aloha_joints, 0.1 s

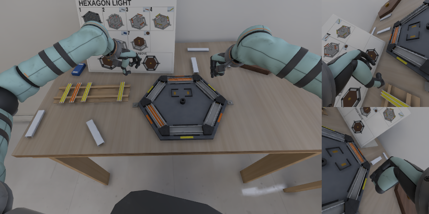R joints 78 45 -60 89 82 -75 55, 604 -77 99, -1 0 -100, 89 46 -1, 0, tips 18 37 67, 15 40 105, 5 37 62. L joints 57 61 -39 97 89 -76 38, 581 236 94, -2 -2 -100, -90 44 0, 16, tips 14 -19 90, 14 -59 92, 5 -37 62. Torso joints 229. Base. Head 12 46. Camera 146 18 493, 57 14 -81, 21 -98 -3
[0.998, 1.073, -0.683, 1.697, 1.554, -1.323, 0.669, 0.20, 0.014, -0.019, 0.090, 0.014, -0.059, 0.092, 0.005, -0.037, 0.062, 1.361, 0.780, -1.047, 1.555, 1.425, -1.307, 0.967, 0.00, 0.018, 0.037, 0.067, 0.015, 0.040, 0.105, 0.005, 0.037, 0.062, 0.229, 0.000, 0.000, 0.000, 0.210, 0.802]

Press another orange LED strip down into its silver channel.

[0.925, 1.150, -0.619, 1.674, 1.707, -1.280, 0.400, 0.20, 0.014, -0.019, 0.090, 0.014, -0.059, 0.092, 0.005, -0.037, 0.062, 1.381, 0.718, -1.061, 1.505, 1.390, -1.309, 0.998, 0.00, 0.018, 0.038, 0.068, 0.014, 0.040, 0.105, 0.005, 0.036, 0.063, 0.229, 0.000, 0.000, 0.000, 0.209, 0.802]
